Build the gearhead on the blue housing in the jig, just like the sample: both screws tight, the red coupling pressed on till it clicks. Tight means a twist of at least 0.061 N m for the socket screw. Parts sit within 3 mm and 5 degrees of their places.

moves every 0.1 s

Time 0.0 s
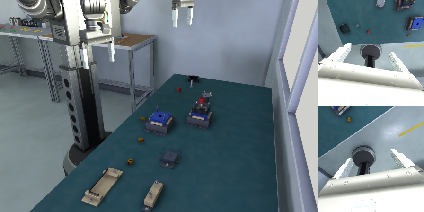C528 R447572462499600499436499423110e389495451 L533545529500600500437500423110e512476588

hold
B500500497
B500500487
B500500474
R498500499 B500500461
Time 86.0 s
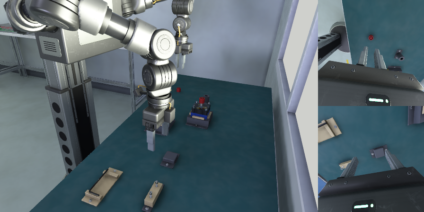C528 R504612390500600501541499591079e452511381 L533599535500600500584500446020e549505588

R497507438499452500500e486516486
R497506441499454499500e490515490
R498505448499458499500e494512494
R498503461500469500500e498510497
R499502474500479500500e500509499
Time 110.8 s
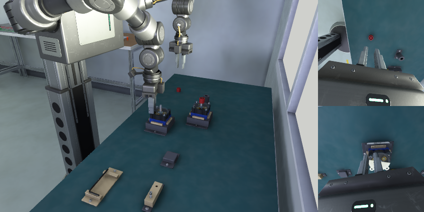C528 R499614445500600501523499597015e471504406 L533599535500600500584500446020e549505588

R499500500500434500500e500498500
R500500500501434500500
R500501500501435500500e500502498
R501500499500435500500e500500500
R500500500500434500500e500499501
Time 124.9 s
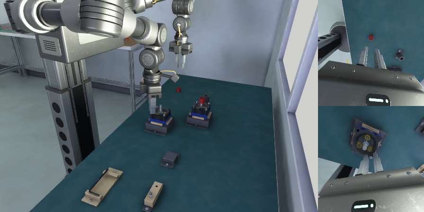C528 R498614444500600499530499405015e469519398 L533599535500600500584500446020e549505588

R500499499500434500500e501487504
R500500500500434500500e501489503
R500500500500434500500e502489504
R499501500500434500500e502490505
R500500500500435500500e501489505
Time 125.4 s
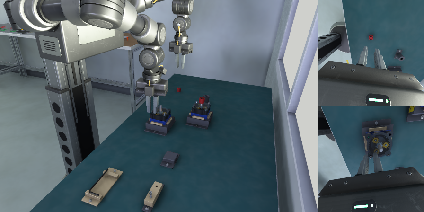C528 R499614444501600500599499484015e470513401 L533599535500600500584500446020e549505588

R500500500500434500500e501489505
R500500500500434500500e501489505
R500499500500434500500e502488506
R500500501500435500500e502489506
R500500500500434500500e501488506
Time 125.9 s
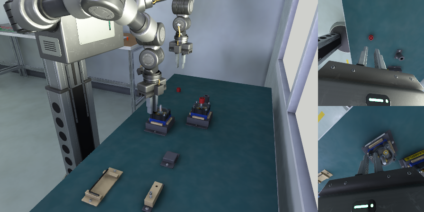C528 R499614445500600500559499580015e471508404 L533599535500600500584500446020e549505588

R500500500500434500500e501489507
R499500500501434500500e501489507
R500499500501434500500e501488507
R500500500500434500500e501495503
R500500500500435500500
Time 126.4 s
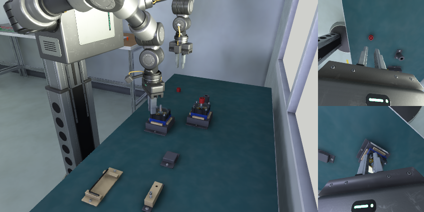C528 R498614445499600501465499594015e471503407 L533599535500600500584500446020e549505588

R500500500500434500500e500498501
R500500500500434500500e499502498
R500500500500434500500e500501498
R499500500500434500500e500501498
R500500500500434500500e500500499
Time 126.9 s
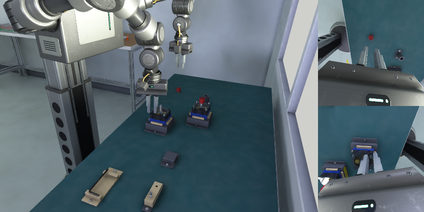C528 R498614445499600500400499501015e472503407 L533598535500600500584500446020e549505588

R500501500500434500500
R500499500500434500500
R500499500500447500500
R499499500500471500500
R499500500500491500500
